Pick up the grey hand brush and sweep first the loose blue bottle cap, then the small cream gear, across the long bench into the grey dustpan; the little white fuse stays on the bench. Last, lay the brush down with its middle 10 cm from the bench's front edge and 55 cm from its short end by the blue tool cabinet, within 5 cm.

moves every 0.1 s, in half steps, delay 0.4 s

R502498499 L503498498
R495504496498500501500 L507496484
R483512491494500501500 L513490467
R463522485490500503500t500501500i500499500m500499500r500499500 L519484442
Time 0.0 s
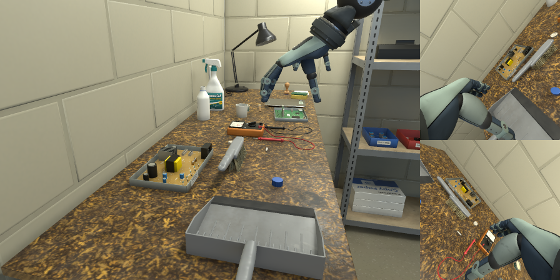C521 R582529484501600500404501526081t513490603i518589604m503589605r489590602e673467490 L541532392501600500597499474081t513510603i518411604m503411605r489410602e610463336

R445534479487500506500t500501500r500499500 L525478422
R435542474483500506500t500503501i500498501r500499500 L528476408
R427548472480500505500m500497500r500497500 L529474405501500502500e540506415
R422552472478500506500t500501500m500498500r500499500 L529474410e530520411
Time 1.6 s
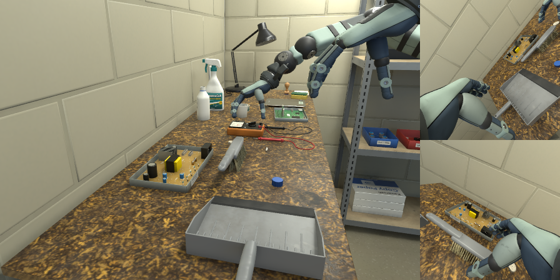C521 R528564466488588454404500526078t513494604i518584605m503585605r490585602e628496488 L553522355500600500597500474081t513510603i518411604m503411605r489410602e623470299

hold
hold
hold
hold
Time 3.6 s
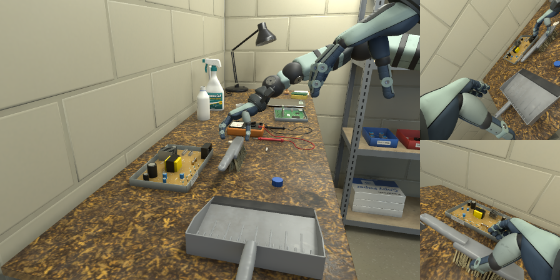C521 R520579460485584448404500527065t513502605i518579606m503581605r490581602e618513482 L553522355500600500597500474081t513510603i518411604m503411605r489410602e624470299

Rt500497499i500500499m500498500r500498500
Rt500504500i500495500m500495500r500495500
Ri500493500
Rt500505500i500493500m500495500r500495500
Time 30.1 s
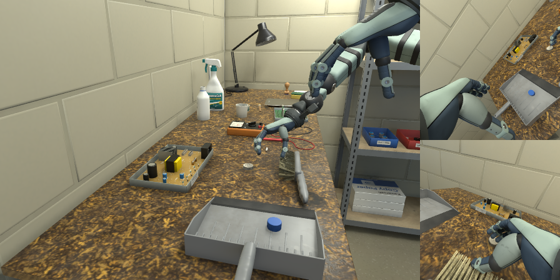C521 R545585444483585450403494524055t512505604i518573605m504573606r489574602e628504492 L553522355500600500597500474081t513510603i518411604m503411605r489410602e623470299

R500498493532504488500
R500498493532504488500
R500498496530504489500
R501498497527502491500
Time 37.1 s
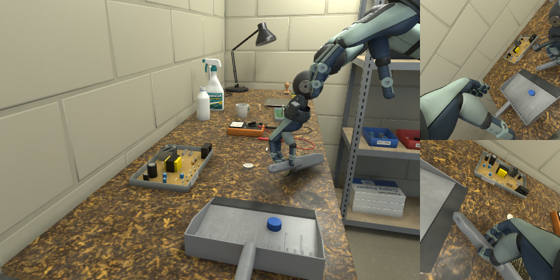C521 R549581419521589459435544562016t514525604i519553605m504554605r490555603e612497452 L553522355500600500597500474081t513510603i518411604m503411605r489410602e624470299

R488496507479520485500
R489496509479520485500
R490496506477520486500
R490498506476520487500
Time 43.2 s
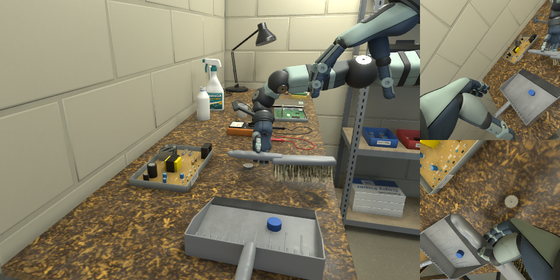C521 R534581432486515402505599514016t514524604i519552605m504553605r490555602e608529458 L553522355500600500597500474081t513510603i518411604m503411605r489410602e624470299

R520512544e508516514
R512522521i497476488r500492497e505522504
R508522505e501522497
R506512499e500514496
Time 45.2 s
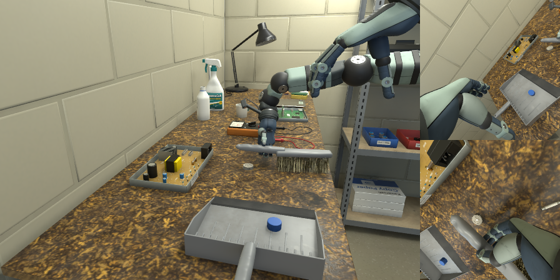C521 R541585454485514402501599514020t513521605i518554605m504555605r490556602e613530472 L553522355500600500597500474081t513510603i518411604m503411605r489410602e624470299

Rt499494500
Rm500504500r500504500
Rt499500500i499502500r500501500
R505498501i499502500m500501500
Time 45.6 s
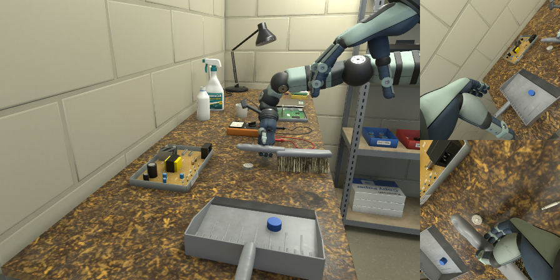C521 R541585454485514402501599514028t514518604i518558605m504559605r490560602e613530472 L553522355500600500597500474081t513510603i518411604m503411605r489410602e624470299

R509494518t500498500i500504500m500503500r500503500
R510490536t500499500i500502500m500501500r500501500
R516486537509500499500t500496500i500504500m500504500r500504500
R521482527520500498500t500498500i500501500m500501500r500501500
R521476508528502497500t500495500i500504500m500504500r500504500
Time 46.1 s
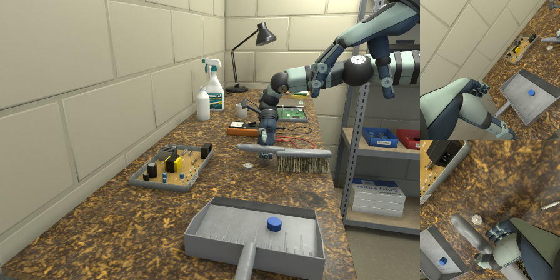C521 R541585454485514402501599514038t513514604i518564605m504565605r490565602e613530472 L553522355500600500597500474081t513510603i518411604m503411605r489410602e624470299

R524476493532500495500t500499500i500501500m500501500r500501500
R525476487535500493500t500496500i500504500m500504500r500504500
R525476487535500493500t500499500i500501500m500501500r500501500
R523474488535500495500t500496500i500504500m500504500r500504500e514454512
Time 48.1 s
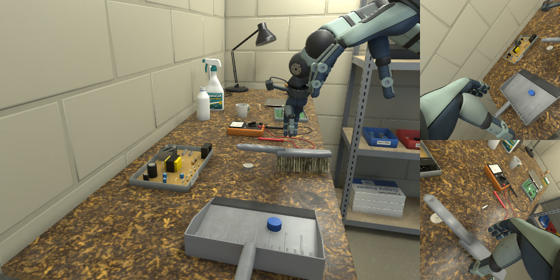C521 R560572452495595469514532594071t512498604i518581606m503581605r489581602e616491456 L553522355500600500597500474081t513510603i518411604m503411605r489410602e624470299

R510500494515500498500e500510453
hold
hold
R504500502500500500500
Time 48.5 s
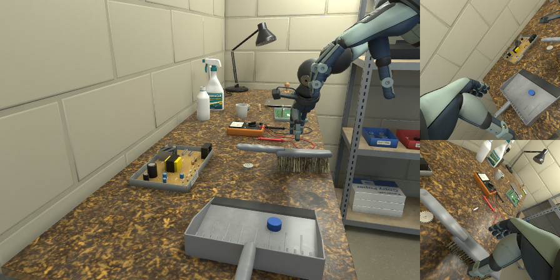C521 R564572449498600493515508599076t512495604i518583606m503583605r489584602e615490439 L553522355500600500597500474081t513510603i518411604m503411605r489410602e624470299

hold
hold
hold
R501500502
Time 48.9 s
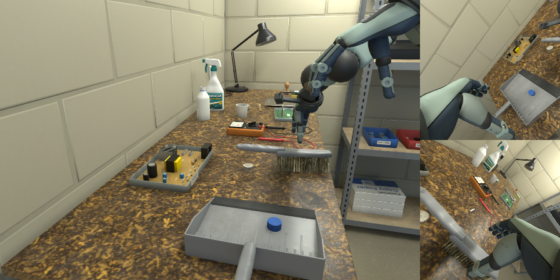C521 R564572448499600499515501599077t512494604i518584606m503584605r489584602e615490434 L553522355500600500597500474081t513510603i518411604m503411605r489410602e624470299

hold
hold
hold
R502518503500498500500t501502500i500499500r500498500
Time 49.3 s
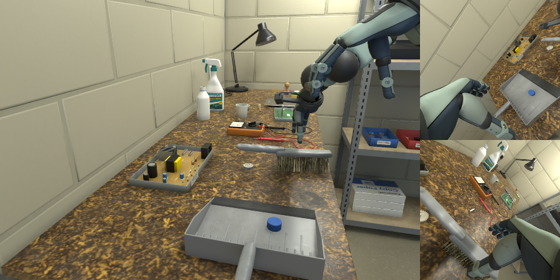C521 R564572448499600500515500599077t512494604i518584606m503584605r489584602e615491433 L553522355500600500597500474081t513510603i518411604m503411605r489410602e624470299

R503536505t501509502i499496501m500498500r500495500e493516492
R503546505500498500500t500501500i500500499m500499500r500499500
R505546504500496500500t500503500i500497500m500496500r500497500
R505542504i500498499m500495500r500497500
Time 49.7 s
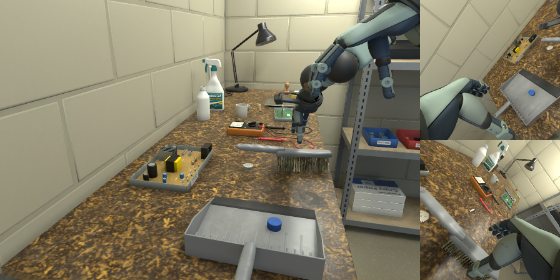C521 R564574449500600500514500599077t512494604i518583606m503584605r489584602e615492434 L553522355500600500597500474081t513510603i518411604m503411605r489410602e624470299

R504534507t500503500i500496500
R503518505t500505500m500498500
R504506502500498500500t501519500i500490501m500495500
Rt500500499i500499500m500499500
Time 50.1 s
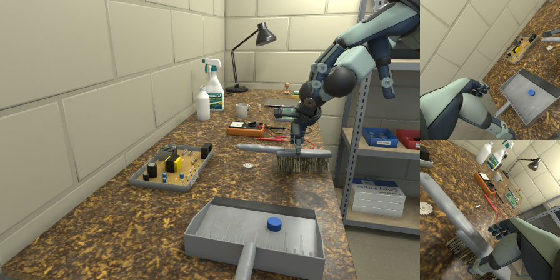C521 R564583449500600500512500599070t513498605i518581606m503581605r489581602e613495433 L553522355500600500597500474081t513510603i518411604m503411605r489410602e624470299

Rt500505500i500496500m500497500r500497500
R503498501t501516497i500488498m500491499r500493500
Rt500502500i500499500m500497500r500498500
Rt500501500i500499500m500496500r500496500
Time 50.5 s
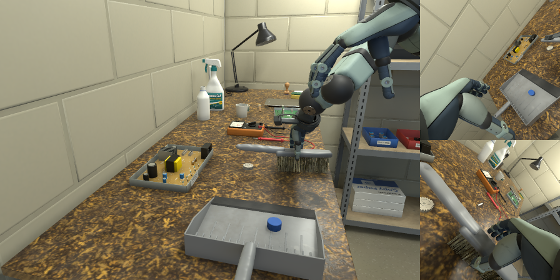C521 R565586450500600500512500599053t513509605i518574606m504576605r489578602e612497434 L553522355500600500597500474081t513510603i518411604m503411605r489410602e624470299

Rt499496500i500501500m500495500r500495500
Rt499499500i500496500m500495500r500495500
Rt500499500i500496500m500495500r500495500
Rt500499500i500495500m500495500r500495500
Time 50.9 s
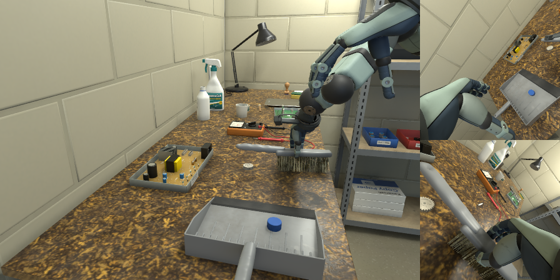C521 R565586450500600500511500599042t513515604i518569606m504571605r489574602e612497434 L553522355500600500597500474081t513510603i518411604m503411605r489410602e624470299

Ri500495500m500495500r500495500
Ri500494500m500495500r500495500
Ri500494500m500501500r500495500
Ri500494500r500495500
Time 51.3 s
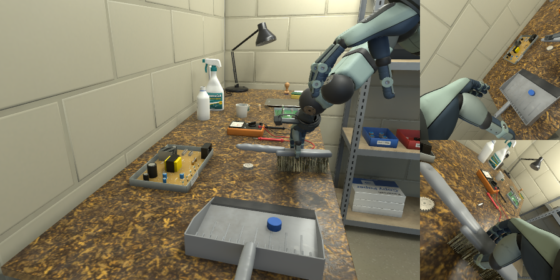C521 R565586450500600500511500599041t513512605i518566606m504566605r489568602e612497434 L553522355500600500597500474081t513510603i518411604m503411605r489410602e624470299

Ri500494500r500495500
Rt501510499i500494499m500496500r500494500
Rt502527494i499487496m500491498
Rt504541485i499480492m500487496
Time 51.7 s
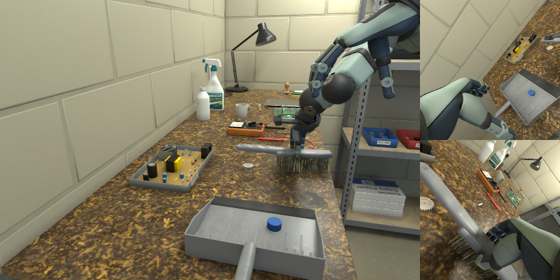C521 R565586450500600500511500599037t513512605i518560606m504562605r489562602e612497434 L553522355500600500597500474081t513510603i518411604m503411605r489410602e624470299

Rt504540484i499477491r501492498
Rt504540483i500473489m500488496r501491497
hold
hold
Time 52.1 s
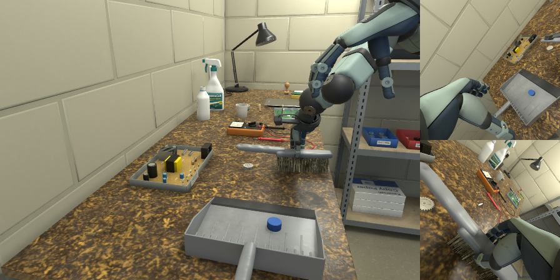C521 R565586450500600500511500599031t513515604i517558606m504559605r489558603e612497434 L553522355500600500597500474081t513510603i518411604m503411605r489410602e624470299

Rt501540483i503472489m501490497r500495498
hold
Rt499540482
R501498502
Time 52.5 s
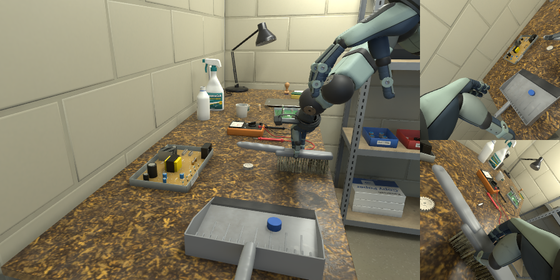C521 R565586450500600500511500599029t516516604i513558605m502557604r490555602e612497434 L553522355500600500597500474081t513510603i518411604m503411605r489410602e624470299

Rt499541482i498474489r501495499
hold
R504498502
hold
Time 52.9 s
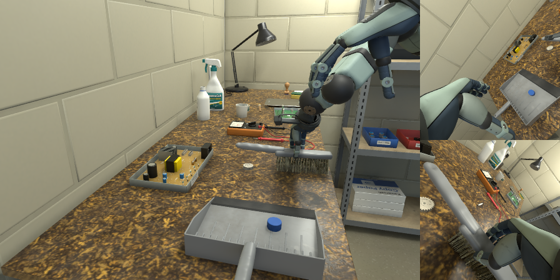C521 R565586450500600500511500599030t515515605i519558606m503557605r489556602e612497434 L553522355500600500597500474081t513510603i518411604m503411605r489410602e624470299

Rt501541482i504473489
R502484503
R500460504501496502500
R495452508499488503500i498475490r500493498
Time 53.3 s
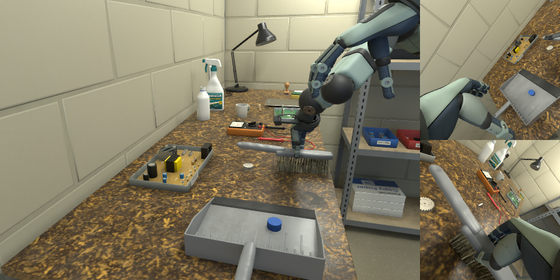C521 R564586450500600500511500599029t513515604i512557605m502557605r490556602e612497434 L553522355500600500597500474081t513510603i518411604m503411605r489410602e624470299

R489464513499476503500
R483482518500468500500
R479494520500466500500i503474489
R479498520500466500500
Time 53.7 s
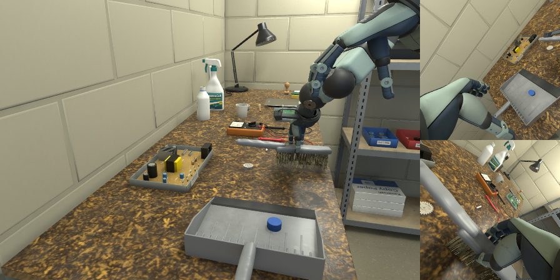C521 R564581450500600500509500600030t510515604i521556606m504558605r490558603e613495434 L553522355500600500597500474081t513510603i518411604m503411605r489410602e624470299

R479498520501466502500
R478496518501464502500t505542482i497477490
R481496519500464500500
R481498519500466500500t507542482
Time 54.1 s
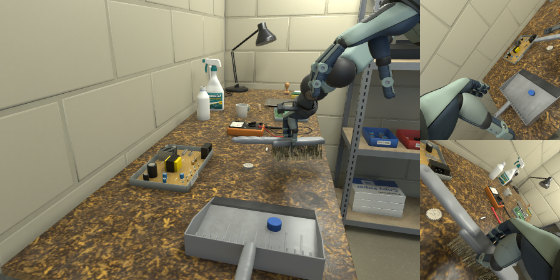C521 R560578454499600499486501599030t510515604i518557606m503558605r490558602e615489437 L553522355500600500597500474081t513510603i518411604m503411605r489410602e624470299

R479498520501466502500
R479498520501466502500
R479496520500466500500
R479496520500466500500
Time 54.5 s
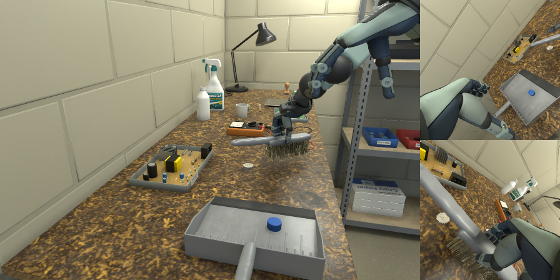C521 R555579457500600500461500592030t509515604i519556606m503558605r490558603e617487442 L553522355500600500597500474081t513510603i518411604m503411605r489410602e624470299

R479496520498466501500
R481498519498466501500
R480498517501466502500
R479498520501464502500
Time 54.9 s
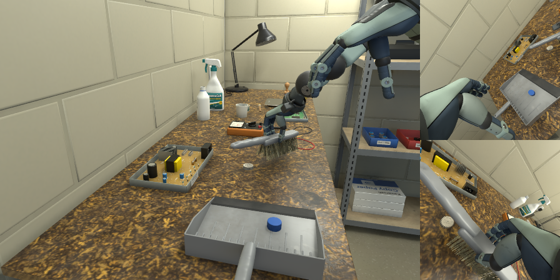C521 R549579462500600500439500579030t511515604i518557606m503557605r490558602e618485447 L553522355500600500597500474081t513510603i518411604m503411605r489410602e624470299

R478498518500464500500
R479496520500466500500t507542482i498476490
R481496519500466500500
R479496520500466500500
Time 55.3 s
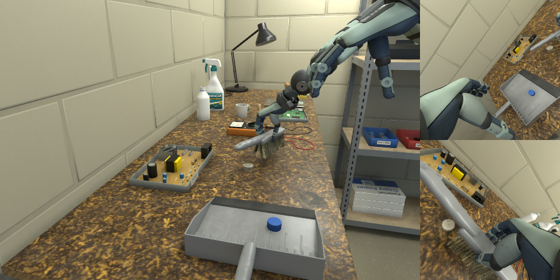C521 R544579465499600500420500560030t511515604i518557606m503557605r490557602e619485454 L553522355500600500597500474081t513510603i518411604m503411605r489410602e624470299

R481498519500466500500t503541482i504474489
R481498519500466500500
R478498518499466503500
R480500517499466503500t499541482r500496499
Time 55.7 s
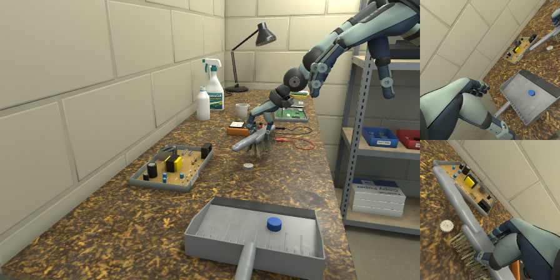C521 R539579469500600499407500538029t516515604i513558605m503556605r490554602e619486460 L553522355500600500597500474081t513510603i518411604m503411605r489410602e624470299

R482502516500466500500
R485512509500474500500
R491528496500484500500
R498530492t499541482i501473489
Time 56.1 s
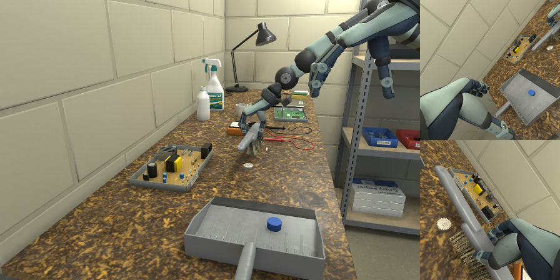C521 R534579473500600499401500513029t517515604i516558606m503556605r490554602e619490466 L553522355500600500597500474081t513510603i518411604m503411605r489410602e624470299

R500514493
hold
hold
hold
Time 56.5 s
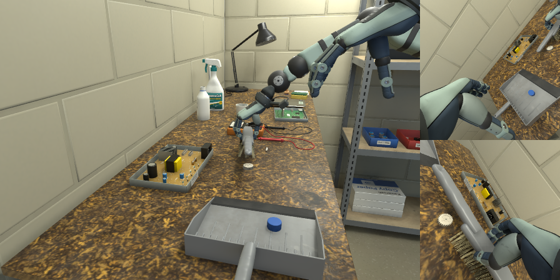C521 R531584474500600499400500496029t515515604i516558606m503557605r489555602e617497470 L553522355500600500597500474081t513510603i518411604m503411605r489410602e624470299

hold
hold
hold
R503496498
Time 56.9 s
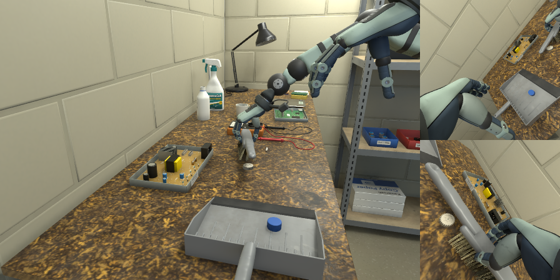C521 R531585473500600499400500496030t513515604i517558606m503557605r489556602e616498469 L553522355500600500597500474081t513510603i518411604m503411605r489410602e624470299

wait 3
R502498480502500499500t500541483r500493498
R501498460504500500500
R500498446504500500500
R501496443
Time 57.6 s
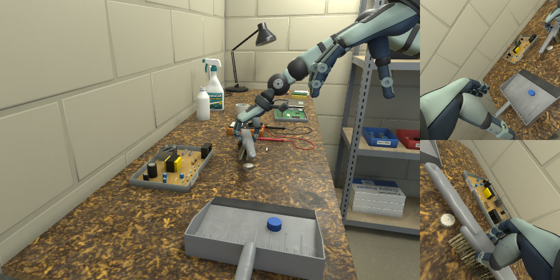C521 R531585473500600499400500496030t513515604i517558606m503557605r489556602e616498469 L553522355500600500597500474081t513510603i518411604m503411605r489410602e624470299

R501496443
R502496445
R502498445
R502498445t504541482i500475490
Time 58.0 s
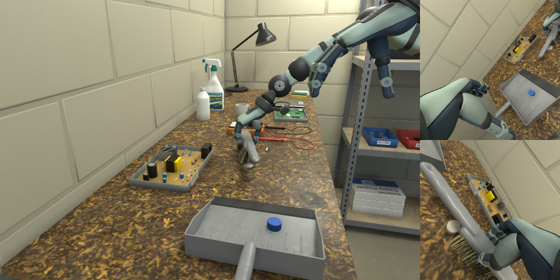C521 R530585466501600502400501496030t511515604i517557606m503557605r489557603e615497465 L553522355500600500597500474081t513510603i518411604m503411605r489410602e624470299

R501496443
R501496443
R502496445500502500500
R503496447500508500500
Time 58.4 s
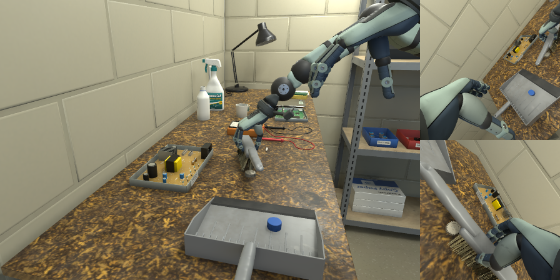C521 R530585454501600502400501496030t510515604i517557606m503557605r489557603e614496458 L553522355500600500597500474081t513510603i518411604m503411605r489410602e624470299

R506496447498516501500
R508498448497522499500t505542482i498476490
R509498457496526500500
R508498463496524500500
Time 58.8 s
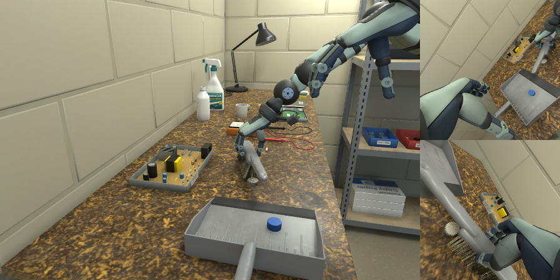C521 R529585442501600502400501497030t510515604i518557606m503557605r489557603e613495450 L553522355500600500597500474081t513510603i518411604m503411605r489410602e624470299

R505498469497516502500
R501498474498508501500
R497496476498504501500
R496496479e494516494
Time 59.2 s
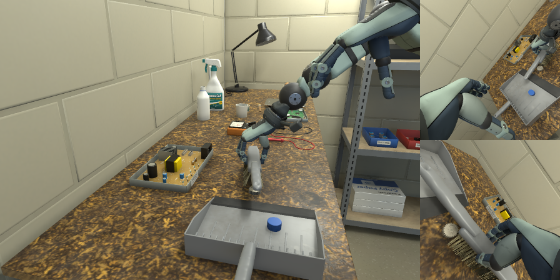C521 R530585431501600500401501512030t510515604i516557605m503557605r489557603e612495442 L553522355500600500597500474081t513510603i518411604m503411605r489410602e624470299

R499496487
hold
hold
Rt506542482i501475489
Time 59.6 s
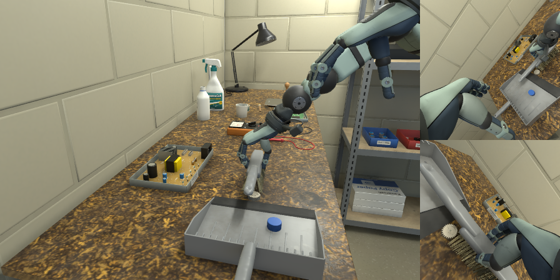C521 R530585424500600498402501520030t510515604i515557605m503557605r488557602e612498437 L553522355500600500597500474081t513510603i518411604m503411605r489410602e624470299

hold
Ri499476490e494512518
Ri492481493e490522534
R502498503e490526537
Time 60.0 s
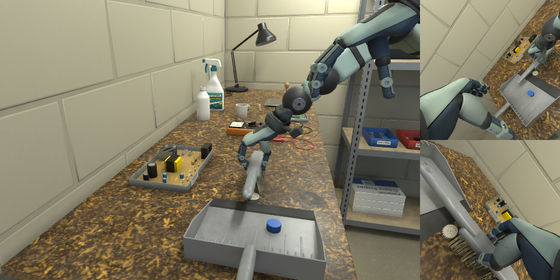C521 R529585422500600498402501520030t510515604i515557605m503557605r488557602e611498437 L553522355500600500597500474081t513510603i518411604m503411605r489410602e624470299

Rt507543481i493480492e489530532
Rt506542482i498476490r501492497e491532531
Ri499474489e492534529
Re492536526
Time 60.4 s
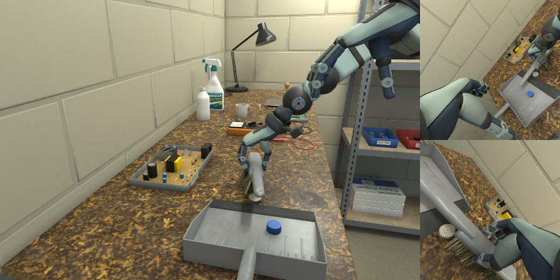C521 R529585422500600498402500520030t511514604i524555605m503557605r489558603e611500441 L553522355500600500597500474081t513510603i518411604m503411605r489410602e624470299

Re495534522
Ri494476490r501493498e495536519
R504496502e494540518
Re496542516
